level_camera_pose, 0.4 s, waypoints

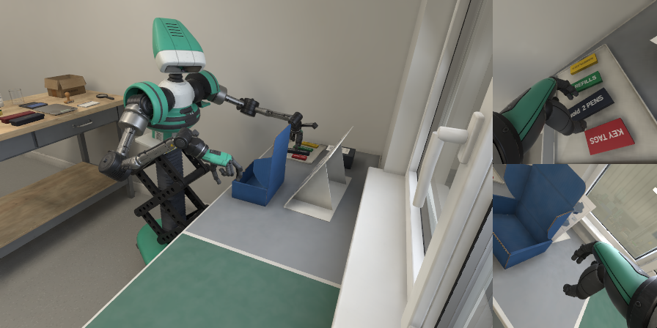R -48 543 988, 26 96 0, 96 -26 1, 56, tips 14 12 124, 23 82 125, 7 82 126, -10 40 66, -21 39 60. L 314 668 1617, 0 100 3, -30 2 -95, 56, tips 15 -11 124, 24 -82 126, 6 -82 126, -10 -40 66, -21 -39 60. Base. Camera 710, 2 44 90, 100 -3 0
R488636497526596500596474501056t500500500i500500500m500500500r500500500l500500500 L578667654500600503470502405056t500500500i500500500m500500500r500500500l500500500 B500500500

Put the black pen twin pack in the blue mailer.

Rr499500500l501500500 L579673655500600503469503405052t500498500i500502500m500501500r500499499l499500500
